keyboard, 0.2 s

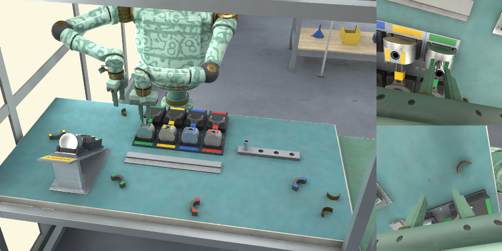R -305 1023 1675, 1 100 1, 34 -1 94, 50. L -178 1033 1557, 0 100 0, -99 0 17, 19. Base. Camera 1152, 0 57 82, 100 -1 0

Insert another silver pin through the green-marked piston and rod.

L> f5 x19
